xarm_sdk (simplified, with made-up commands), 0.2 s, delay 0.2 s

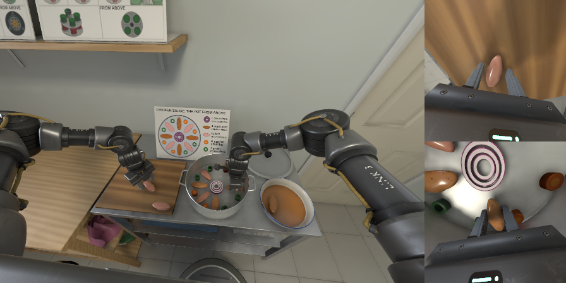R 484 -57 25, 0 0 -100, 100 2 0, 32. L 454 364 39, -1 0 -100, 86 -51 -1, 48. Base. Camera 132 9 670, 71 7 -70, 10 -99 0
right.set_servo_cartesian([484.0, -56.6, 25.2, 179.9, 0.1, 91.0])
right.set_gripper_position(250)
left.set_servo_cartesian([453.7, 363.6, 39.4, -179.6, 0.1, 59.2])
left.set_gripper_position(373)
base.move(0.0, 0.0, 0.0)

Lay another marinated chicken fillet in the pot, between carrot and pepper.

right.set_servo_cartesian([483.3, -56.7, 18.9, 179.9, 0.1, 91.0])
right.set_gripper_position(366)
left.set_servo_cartesian([452.6, 362.6, 29.9, -179.7, 0.1, 59.1])
left.set_gripper_position(211)
